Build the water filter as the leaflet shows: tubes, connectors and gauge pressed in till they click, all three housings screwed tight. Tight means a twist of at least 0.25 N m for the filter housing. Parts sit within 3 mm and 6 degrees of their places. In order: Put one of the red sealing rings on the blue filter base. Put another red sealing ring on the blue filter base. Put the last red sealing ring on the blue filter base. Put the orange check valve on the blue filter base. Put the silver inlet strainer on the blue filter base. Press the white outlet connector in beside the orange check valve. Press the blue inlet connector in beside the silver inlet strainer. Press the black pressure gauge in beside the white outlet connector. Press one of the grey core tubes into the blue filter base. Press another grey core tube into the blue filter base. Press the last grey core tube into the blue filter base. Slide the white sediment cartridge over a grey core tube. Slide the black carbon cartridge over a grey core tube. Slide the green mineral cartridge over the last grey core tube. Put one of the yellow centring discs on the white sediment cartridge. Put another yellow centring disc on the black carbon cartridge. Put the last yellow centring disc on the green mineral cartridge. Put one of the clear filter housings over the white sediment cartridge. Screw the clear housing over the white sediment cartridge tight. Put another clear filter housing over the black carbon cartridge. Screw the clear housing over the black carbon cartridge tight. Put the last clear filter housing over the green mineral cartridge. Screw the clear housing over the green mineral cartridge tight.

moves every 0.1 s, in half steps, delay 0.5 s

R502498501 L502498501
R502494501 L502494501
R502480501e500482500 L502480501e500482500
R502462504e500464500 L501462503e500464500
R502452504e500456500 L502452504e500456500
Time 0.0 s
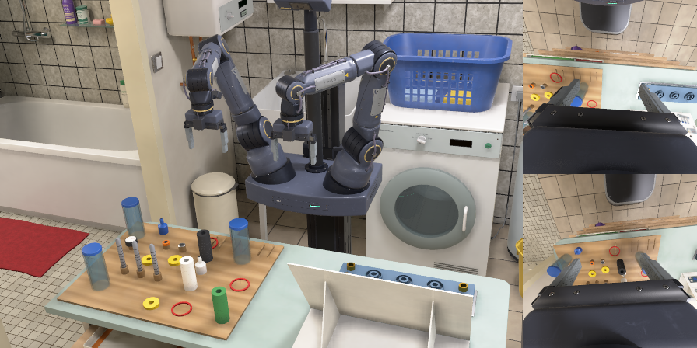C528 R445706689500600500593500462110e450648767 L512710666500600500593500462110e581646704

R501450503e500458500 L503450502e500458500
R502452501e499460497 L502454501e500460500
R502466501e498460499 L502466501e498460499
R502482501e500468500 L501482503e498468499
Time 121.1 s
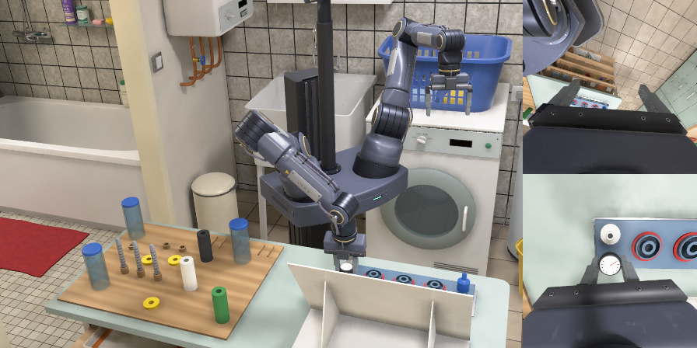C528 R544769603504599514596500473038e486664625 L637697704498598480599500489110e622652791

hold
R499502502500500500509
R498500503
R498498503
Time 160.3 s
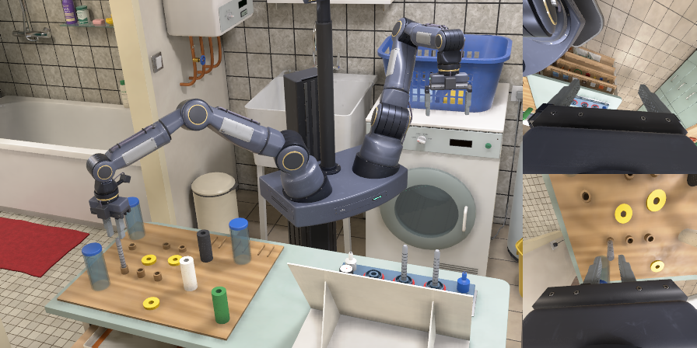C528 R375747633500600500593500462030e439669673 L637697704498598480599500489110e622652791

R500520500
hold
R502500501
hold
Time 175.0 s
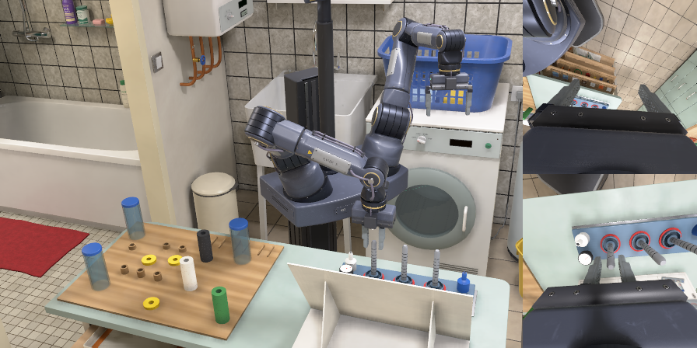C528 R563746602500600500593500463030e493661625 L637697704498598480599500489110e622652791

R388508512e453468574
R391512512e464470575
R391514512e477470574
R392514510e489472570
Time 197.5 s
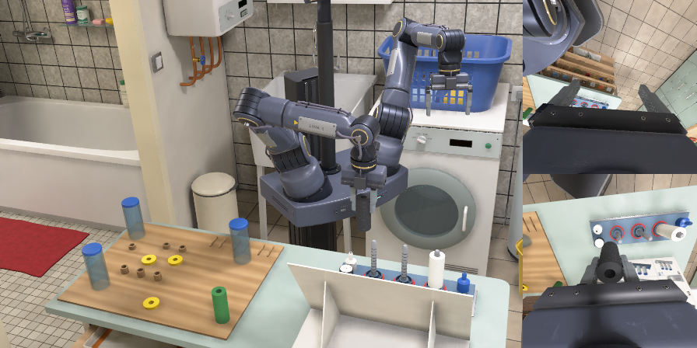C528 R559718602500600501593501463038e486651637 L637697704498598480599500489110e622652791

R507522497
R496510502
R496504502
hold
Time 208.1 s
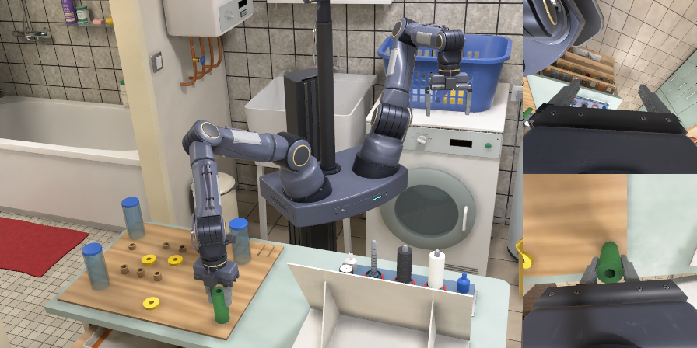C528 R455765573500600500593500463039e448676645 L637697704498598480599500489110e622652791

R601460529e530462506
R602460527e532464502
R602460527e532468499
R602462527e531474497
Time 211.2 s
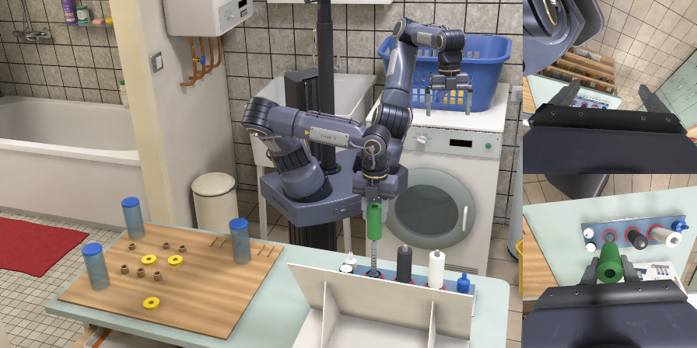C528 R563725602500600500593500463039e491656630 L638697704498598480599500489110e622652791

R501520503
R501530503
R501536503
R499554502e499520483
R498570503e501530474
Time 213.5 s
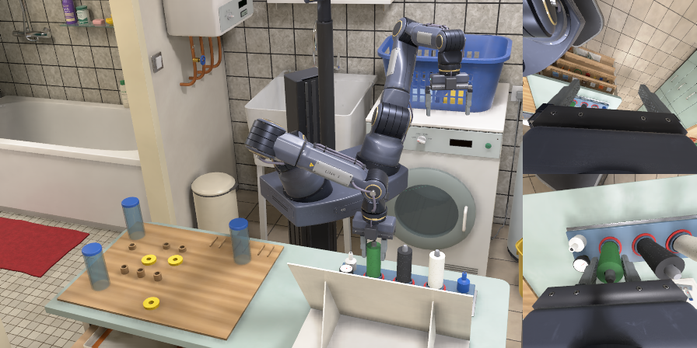C528 R563757602500600500593500463048e493668620 L637697704498598480599500489110e622652791

R499462502
R499434502
R497412501e488466528
R486404503e478464536
R465408506500500500507e468460544
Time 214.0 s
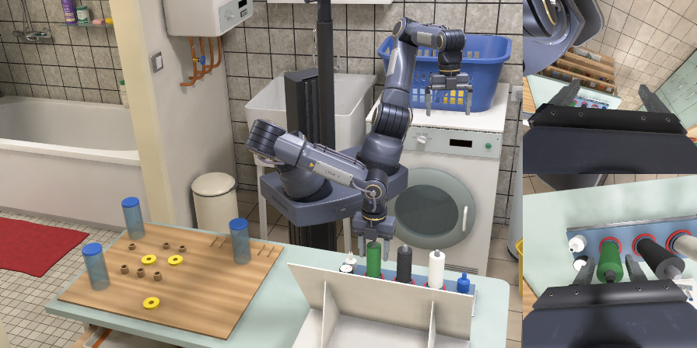C528 R563757602500600500593500463056e493668620 L638697704498598480599500489110e622652791

R434434509e451460556
R406458512e438458571
R390488513e436462578
R387506514e447466580
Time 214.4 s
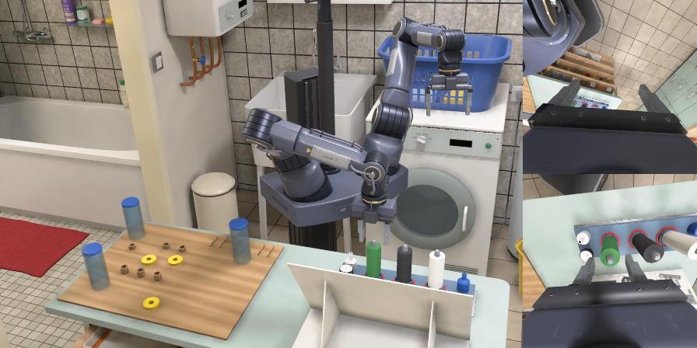C528 R563741602500600500593500463056e492662625 L638697704498598480599500489110e622652791

R387516511e457468582
R388520509e471470579
R390522510e484472574
R391524512
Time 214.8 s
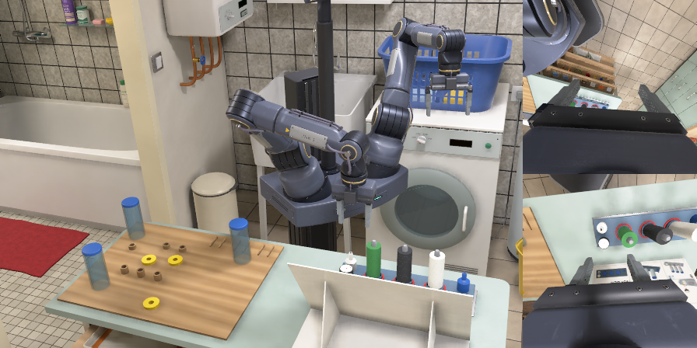C528 R547729604500600499593499463063e481653637 L637697704498598480599500489110e622652791

R397524513
R398524516
R392524517
R387522518
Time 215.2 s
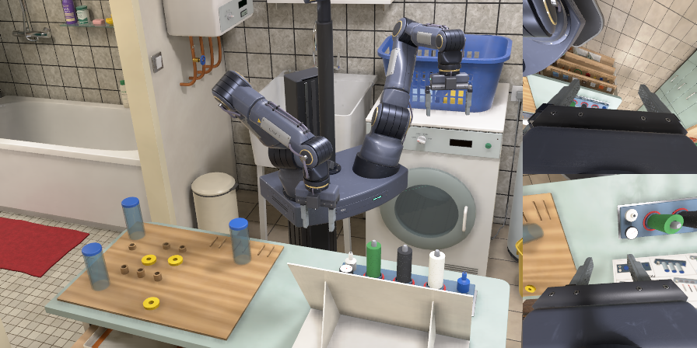C528 R519733606500600500593499463063e471644659 L637697704498598480599500489110e622652791

R389522522
R397520525
R401518525e495500511
R398518526
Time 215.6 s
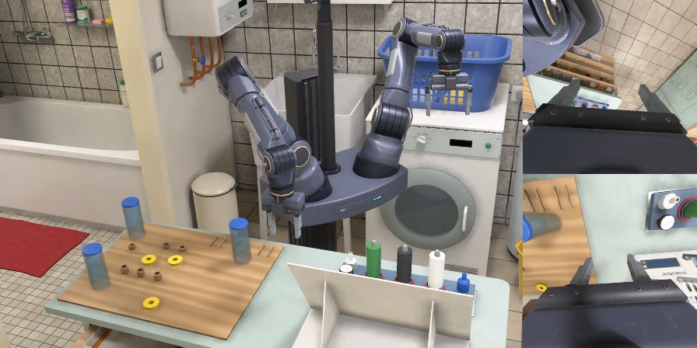C528 R499738608501600500593499463063e473639669 L637697704498598480599500489110e622652791

R399522529
R402524531
R401526537e478510497
R402524538e479512496
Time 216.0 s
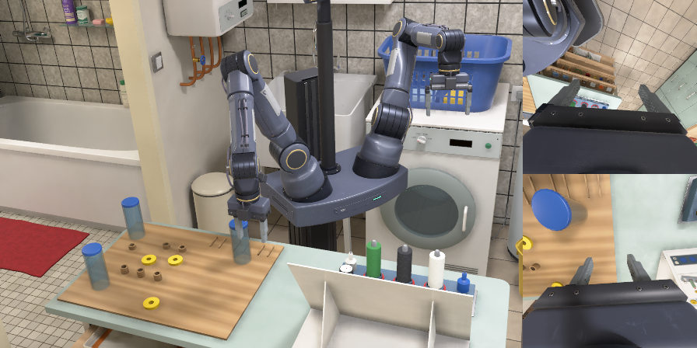C528 R476743613501600500593499463063e477636674 L637697704498598480599500489110e622652791

R404522539e473516497
R406522543e469518499
R404522547e468520498
R403522548e464524500
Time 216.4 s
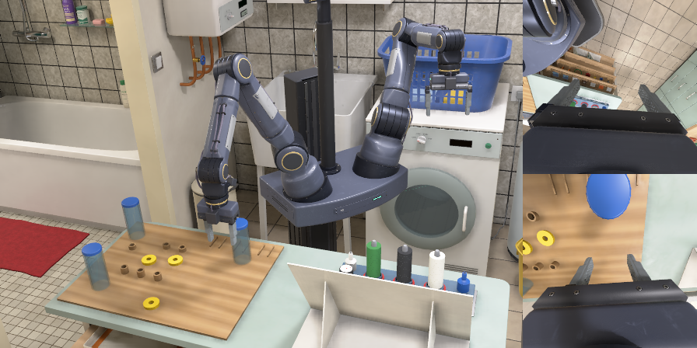C528 R450749621501600500593499463063e471639676 L637697704498598480599500489110e622652791

R402522545e462528499
R403522544
R403524544
R402526545
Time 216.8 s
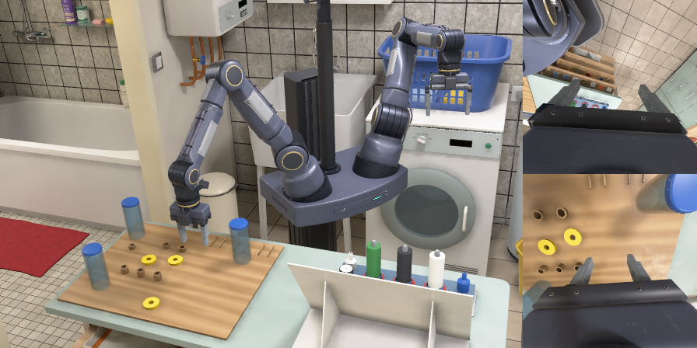C528 R432753628501600500593499463063e466641675 L637697704498598480599500489110e622652791

R416532540e454544501
R433538532
R462534518
R484526509
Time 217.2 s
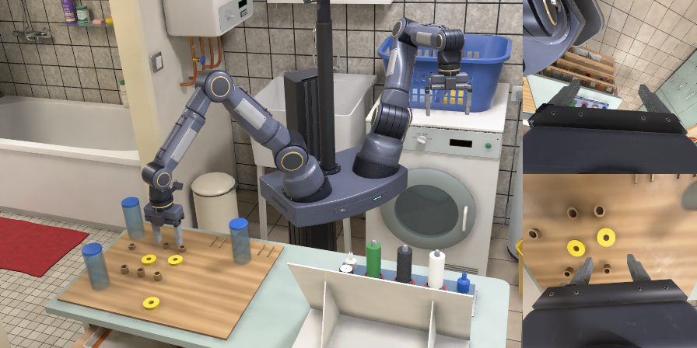C528 R410759638501600500593499463063e457648676 L637697704498598480599500489110e622652791

R497516501
R501508498
hold
hold
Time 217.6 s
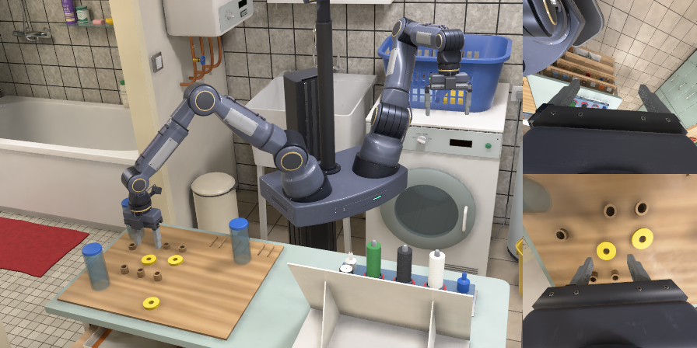C528 R392767646501600500593499463063e445659677 L637697704498598480599500489110e622652791

hold
hold
hold
R504500498
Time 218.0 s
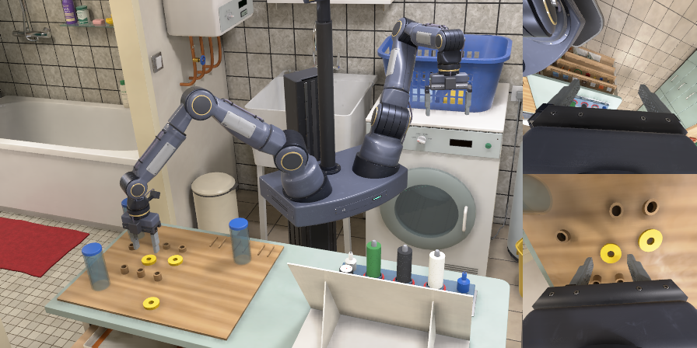C528 R391770647500600500593500463063e443661677 L637697704498598480599500489110e622652791

hold
R503498499
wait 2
R503508499
R501520498
R501534498
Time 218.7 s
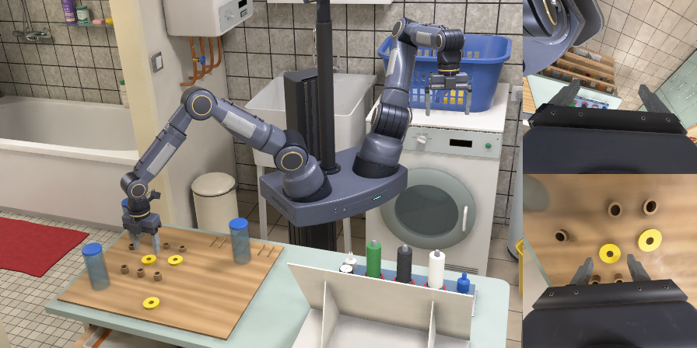C528 R392770646500600500593500463063e444661677 L637697704498598480599500489110e622652791

R500540500
R500534500
R500522500
R502508501
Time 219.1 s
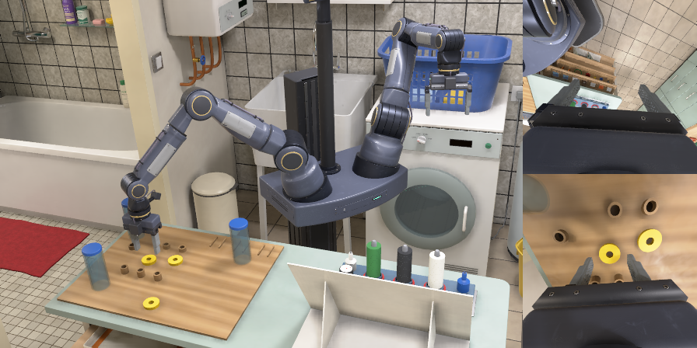C528 R392771646500600500593500463063e443661676 L637697704498598480599500489110e622652791

hold
hold
R500498500500500500474
hold
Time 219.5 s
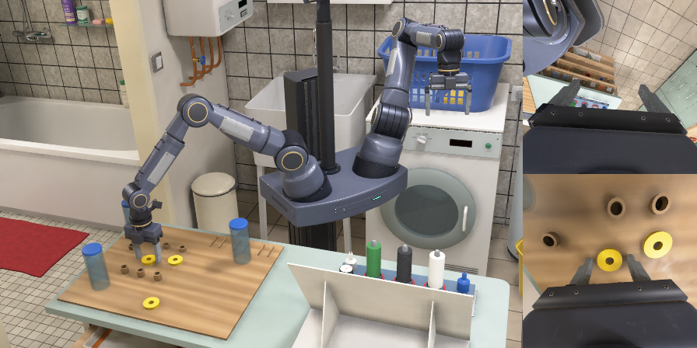C528 R392780646500600500593500463063e440666675 L637697704498598480599500489110e622652791

hold
hold
hold
hold
R503490499
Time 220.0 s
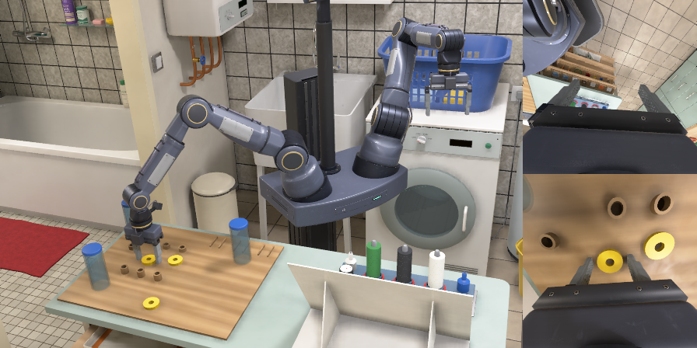C528 R392780646500600500593500463063e440667675 L637697704498598480599500489110e622652791

R503476499
R521462490
R552452477
R579452464
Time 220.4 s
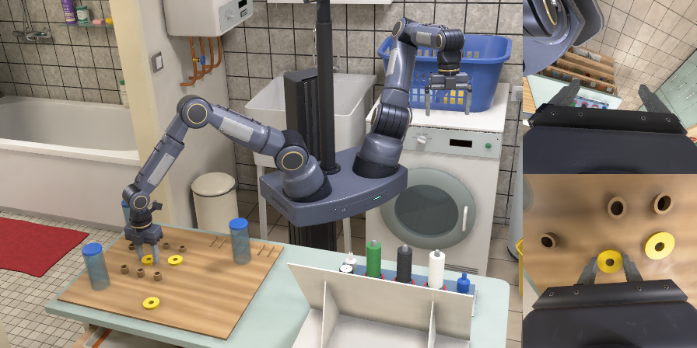C528 R392780646500600500593500463045e440667675 L637697704498598480599500489110e622652791

R593460458
R597470456
R597478456
R599480456
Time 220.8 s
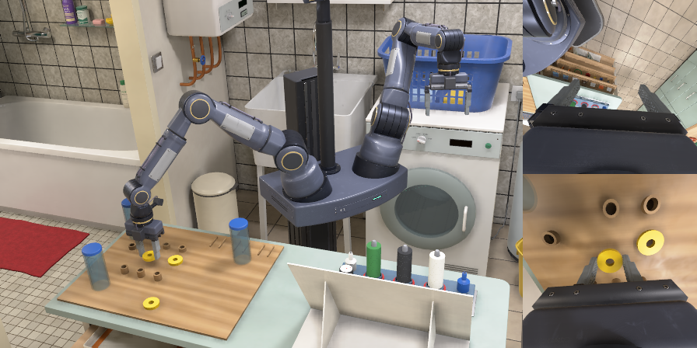C528 R395774644500600500593500463045e442663675 L637697704498598480599500489110e622652791

R597478459
R600478458
R603480458e534478496
R603480458
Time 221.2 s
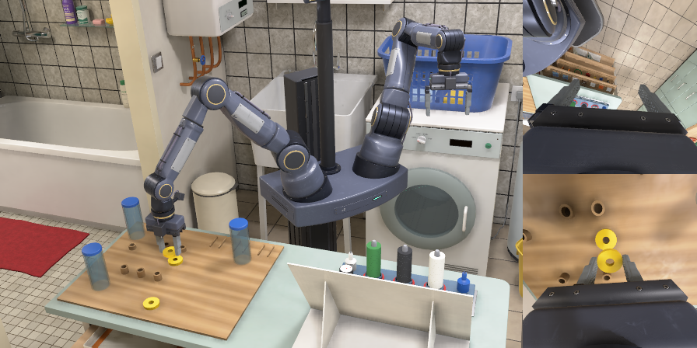C528 R415766635500600500593500463045e454652671 L637697704498598480599500489110e622652791

R600480458
R600478461
R602476462
R601474464
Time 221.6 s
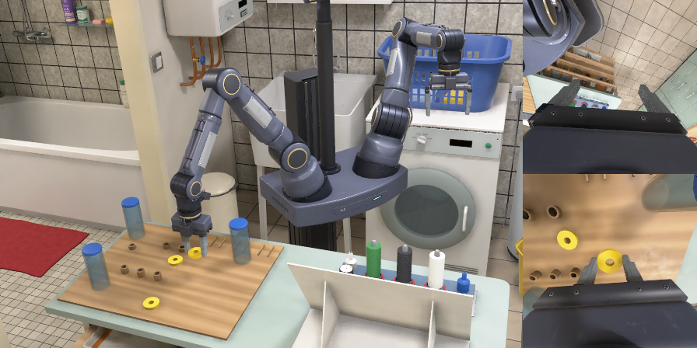C528 R437762626500600500593500463045e464644669 L637697704498598480599500489110e622652791

R605476465
R604476466
R604476463
R603478465
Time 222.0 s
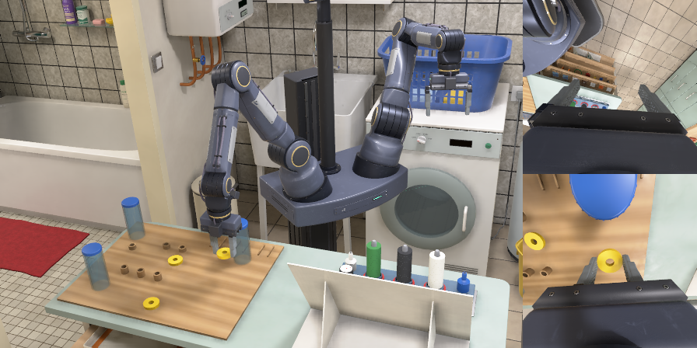C528 R462757616500600500593500463045e472640668 L637697704498598480599500489110e622652791

R603478468
R604478471e500516464
R603476472e502518458
R602476474e509518453
